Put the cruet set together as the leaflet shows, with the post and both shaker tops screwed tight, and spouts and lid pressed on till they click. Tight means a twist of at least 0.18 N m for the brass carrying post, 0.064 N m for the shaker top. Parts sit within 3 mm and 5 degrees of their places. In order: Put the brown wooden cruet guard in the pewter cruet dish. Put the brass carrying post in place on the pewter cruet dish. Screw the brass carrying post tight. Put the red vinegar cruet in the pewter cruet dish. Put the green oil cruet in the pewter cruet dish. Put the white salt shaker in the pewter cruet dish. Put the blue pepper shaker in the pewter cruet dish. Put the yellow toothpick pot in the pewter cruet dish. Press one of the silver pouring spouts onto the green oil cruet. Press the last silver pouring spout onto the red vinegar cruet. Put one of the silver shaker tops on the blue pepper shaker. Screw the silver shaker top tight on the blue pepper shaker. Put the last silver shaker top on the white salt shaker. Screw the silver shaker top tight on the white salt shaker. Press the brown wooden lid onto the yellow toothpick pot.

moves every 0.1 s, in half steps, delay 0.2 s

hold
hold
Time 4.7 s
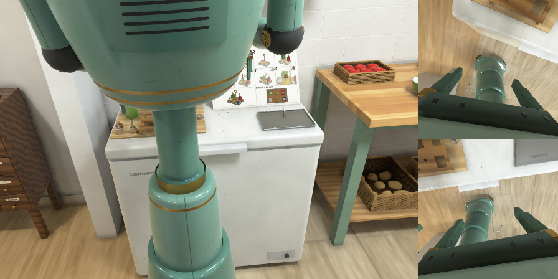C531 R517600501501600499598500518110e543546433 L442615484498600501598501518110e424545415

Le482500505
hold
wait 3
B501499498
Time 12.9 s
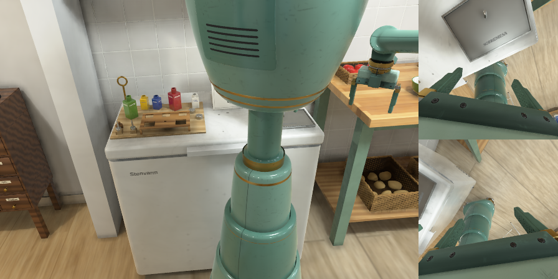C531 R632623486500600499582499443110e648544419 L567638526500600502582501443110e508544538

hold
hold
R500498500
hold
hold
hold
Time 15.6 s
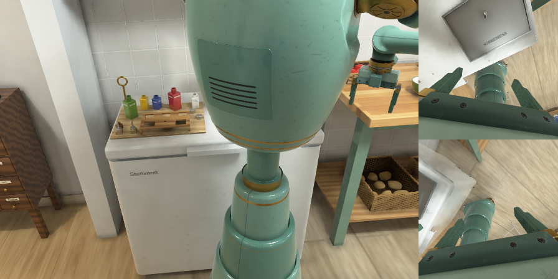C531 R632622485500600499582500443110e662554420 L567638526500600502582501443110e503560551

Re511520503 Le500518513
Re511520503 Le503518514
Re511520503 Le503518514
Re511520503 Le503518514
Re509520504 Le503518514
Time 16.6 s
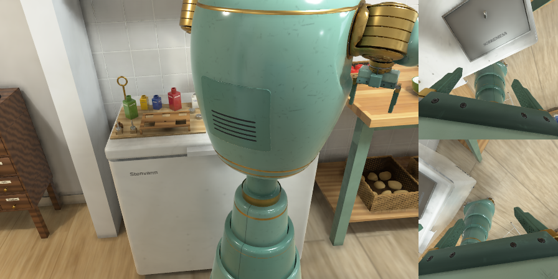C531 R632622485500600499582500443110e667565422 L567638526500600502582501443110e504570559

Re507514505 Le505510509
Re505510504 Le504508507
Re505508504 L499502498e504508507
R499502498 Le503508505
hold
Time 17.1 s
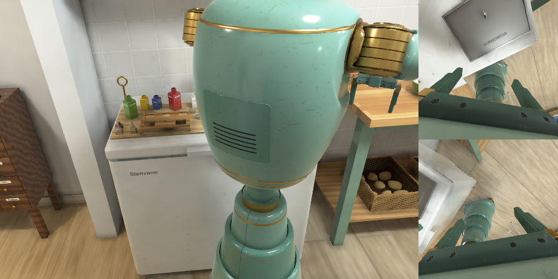C531 R632622485500600499582500443110e670569424 L567638526500600502582501443110e505574562

Re501506502 Le502504504
hold
hold
hold
hold
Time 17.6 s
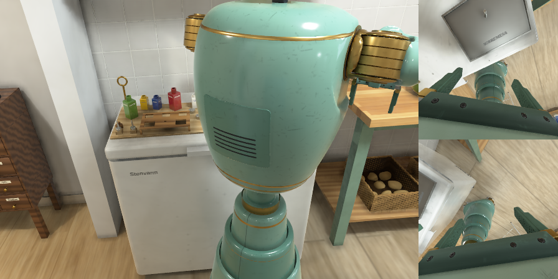C531 R632622485500600499582500443110e670570424 L567638526500600502582501443110e506575563

L495500507500502500500
L487500518500504500500
L466500543500510500500
L442502570500516500500
R498500501 L420502588500520500500
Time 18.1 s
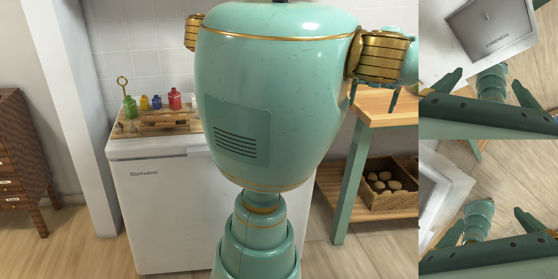C531 R632623485500600499582500443110e670570424 L565638529500600502581501441110e504574563

L404502592500522500500
L392500582500524500500
L385498573501524502500
L379500562501524502500
L376498552500526500500
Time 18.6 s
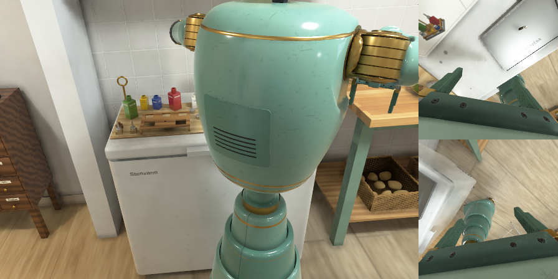C531 R632623486500600499582500443110e670570424 L537638554501600502566501425110e466570559

L376498539501526502500
L373500529501524502500
L370506515501524502500
L367510501500524500500
L369518488500524500500
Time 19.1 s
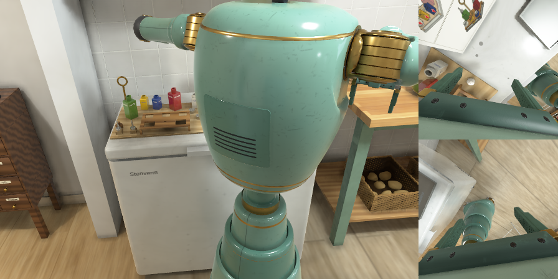C531 R632623486500600499582500443110e670570424 L506638564501600502548501412110e442563545

L371528478501526502500
L377536468501526502500e456460422
L384538457500524500500e465466426
L395536447500524500500e472468431
L404534440500522500500e482472441
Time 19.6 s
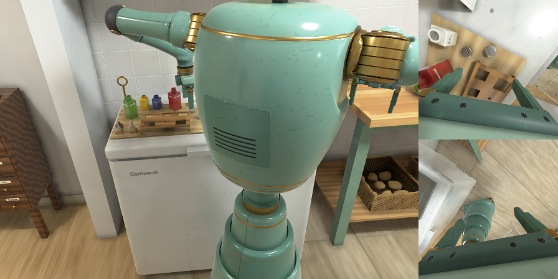C531 R632623485500600499582500443110e670570424 L471646558502600501526501404110e425550523

L425530445500518500500e488478456
L447524456501514502500e493488470
L470518473501508502500
L484514486498504501500
L494508494
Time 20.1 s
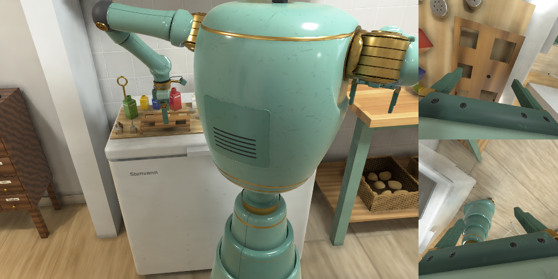C531 R632623485500600499582500443110e670570424 L451654545502600502509502400110e421544509

L498502496
L499500498
hold
hold
hold
hold
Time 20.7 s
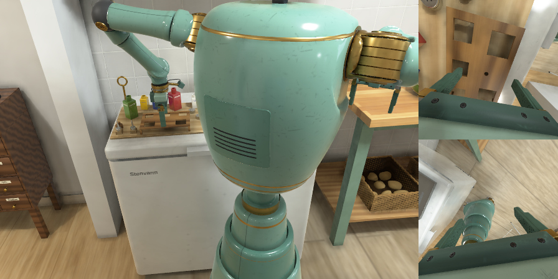C531 R632623485500600499582500443110e670570424 L449655544502600501508501400110e421544509

hold
L503498501
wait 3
L502510499
L503520501
L503526501
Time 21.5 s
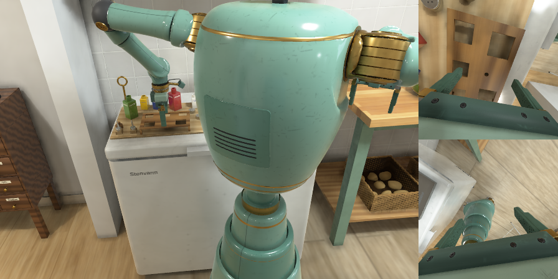C531 R632623485500600499582500443110e670571424 L450655544502600501508501400110e421544509

L500528500
L499520498
L500510500
hold
hold
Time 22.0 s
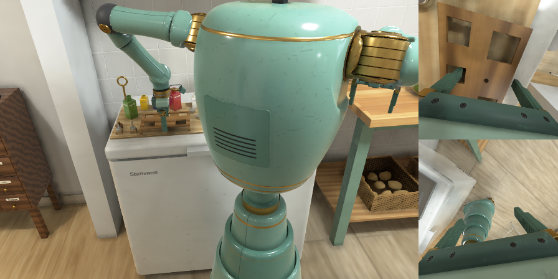C531 R632623486500600499582500443110e670571424 L450662544502600501508501400110e422547514

L499500498502500499460
L499500498502500499460
L500498500500500500460
L500498500500500500490
L500498500500500500490
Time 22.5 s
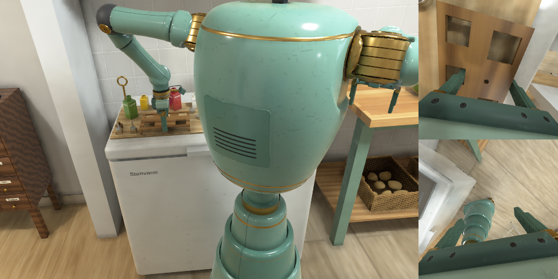C531 R632623485500600499582500443110e670571424 L450662544502600502508501400092e422548514

L500486500500500500490
L500470500e494488476
L497450499e491474462
L500434500e493468456
L500442500
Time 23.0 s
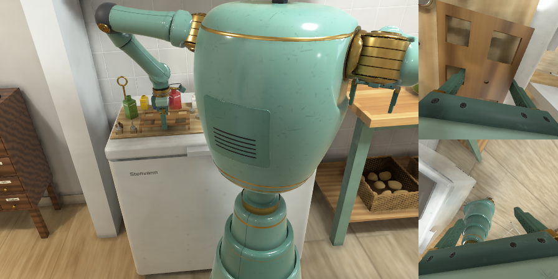C531 R632623486500600499582500443110e670571424 L450659544502600501508501400092e421546511

L500462500
L500482500
hold
hold
L504486503500504500500
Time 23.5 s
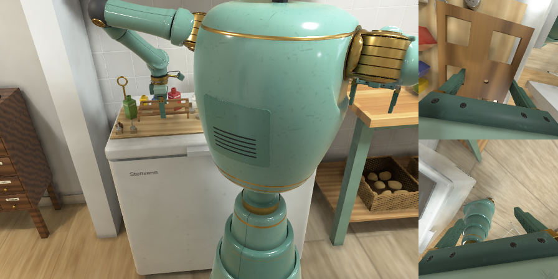C531 R632623485500600499582500443110e670570424 L450647544502600501508501400092e420540503

L510466510500512500500
L525438525500530500500
L541414539500548500500e504484495
L558414549500562500500e505498513
L571430553500572500500e507512539
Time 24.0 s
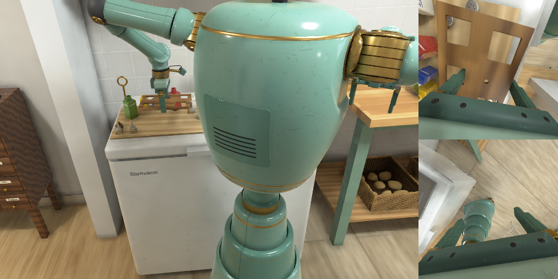C531 R632623485500600499582500443110e670570424 L453639547502600501497501400092e421537502

L581456554500576500500e509528563
L587482553500576500500
L595494551502576499500
L601498546502574499500
L607498536502574499500
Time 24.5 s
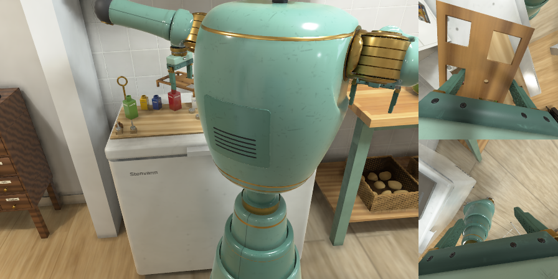C531 R632623485500600499582499443110e670570424 L472624560502600499436500424092e423541515

L611498529502574499500
L617498528500574500500
L621498526500574500500
L623500518501574497500
L626500510501574497500e598546568
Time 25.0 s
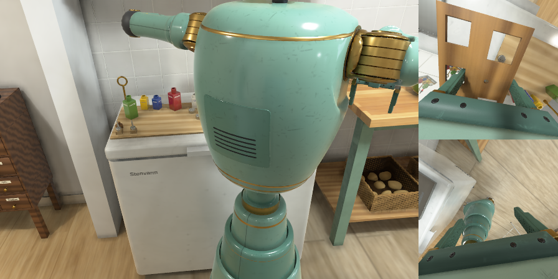C531 R632623485500600499582499443110e670570424 L505624571500600498400500492092e442563545

L625500501502574499500e607540561
L628500493502574499500
L626502485500574500500
L626506478499574498500
L625530472501574497500
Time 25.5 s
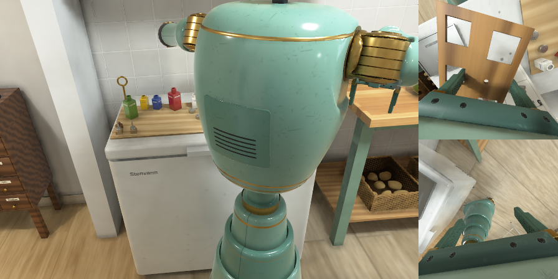C531 R632623486500600499582499443110e670570424 L536624572499600498416501554092e465573558

L624556468501572497500
L611578461501566497500
L591590458501556497500
L563586464502540499500
L539578475501524497500
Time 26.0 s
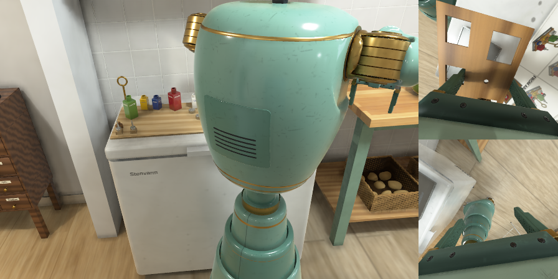C531 R632623486500600499582499443110e670570424 L570635565498600498470502595092e498586560

L516560487501510497500
L502542495
L496526500502500499500
L496512500
L498502501
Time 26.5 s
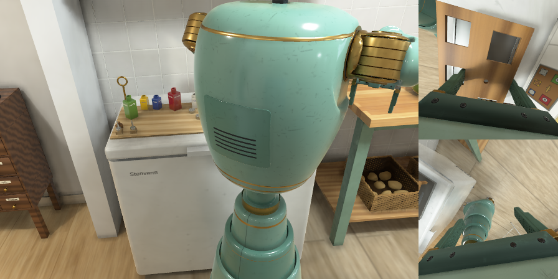C531 R632623486500600499582500443110e670571424 L580654559498600499491501600092e508598553

hold
hold
hold
L496502497
L495506498
L495512498
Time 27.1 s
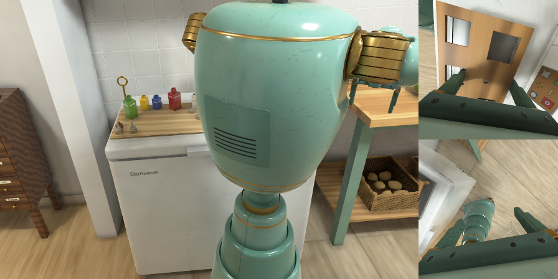C531 R632623485500600499582500443110e670571424 L579655559498600499491501600092e508598553

L496516500
L497516499
L500514500
L501508502
L500502500
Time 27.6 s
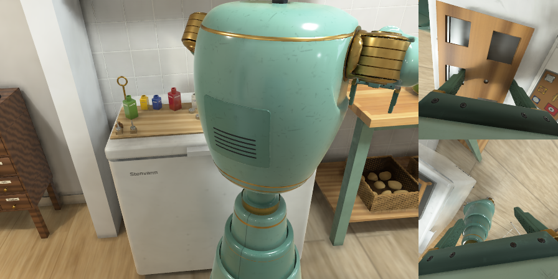C531 R632623485500600499582500443110e670571424 L578659559498600499491501600092e507600552

L499500498
hold
L498500496
L498500496
hold
L501502497
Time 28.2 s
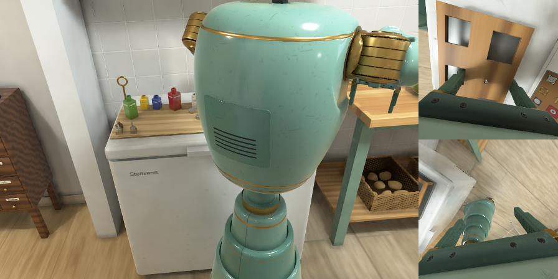C531 R632623485500600499582500443110e670571424 L578660559498600499491501600092e507600552

L502502499
L503504501
L501504502
L501506502
hold
L498508501
L498510501
L498512501
hold
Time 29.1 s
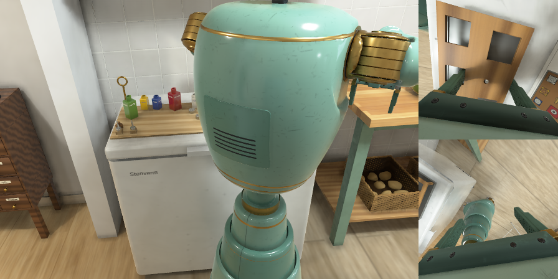C531 R632623485500600499582500443110e670571424 L578660559498600499491501600092e507600551

hold
L498504501
L498498501
L499496503
L502496504
L501498502
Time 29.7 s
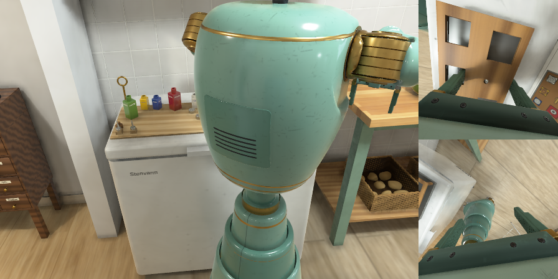C531 R632623486500600499582500443110e670571424 L578660559498600499491501600092e507600552

hold
L500500500
hold
L499500498
L501502497
hold
L502502499
L502504499
hold
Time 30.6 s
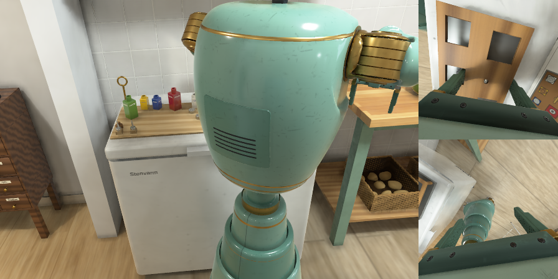C531 R632623485500600499582500443110e670571424 L578660559498600499491501600092e507600552

hold
L501506497
L501508497
L501510497
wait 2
L501504497
L501498497
L503496496
hold
L504498498
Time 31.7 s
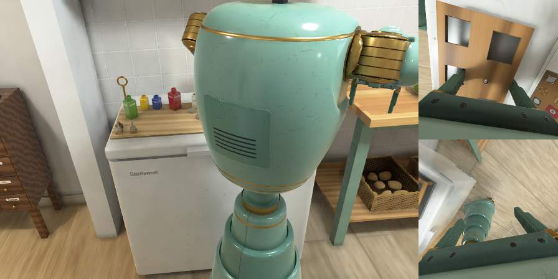C531 R632623486500600499582500443110e670571424 L578660559498600499491501600092e507600552

hold
L502500499
L502502499
hold
L503502496
hold
L505502497
hold
L504504500
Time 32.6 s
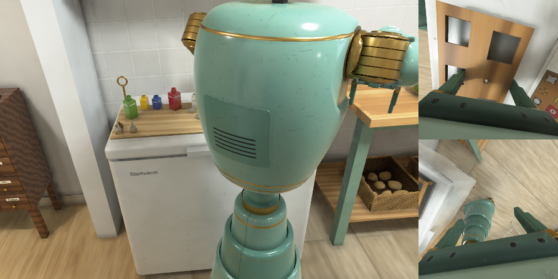C531 R632623485500600499582500443110e670571424 L578660559498600499491500600092e507600552

hold
hold
L504508500
L504510500
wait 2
L504504500
L504498500
hold
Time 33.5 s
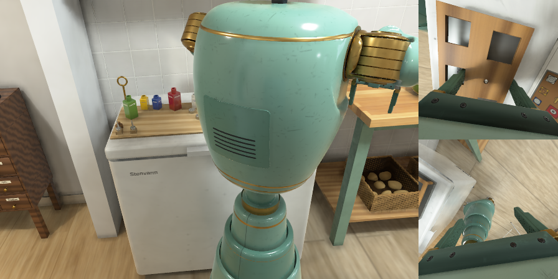C531 R632623485500600499582500443110e670571424 L578660559498600499491501600092e507600552

L504496500
L504498500
L505498502
L504498500
L504500500
L504500498
L505502497
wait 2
L506504499
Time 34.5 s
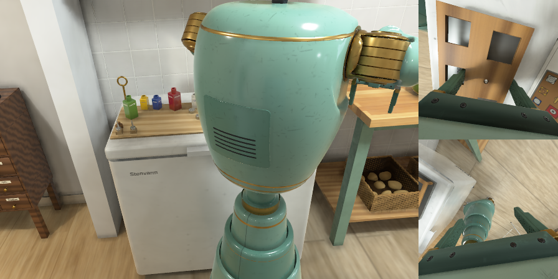C531 R632623485500600499582500443110e670570424 L578660559498600499491500600092e507600552

hold
hold
L504506498
L504508498
L505512497
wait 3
L505504497
L505498497
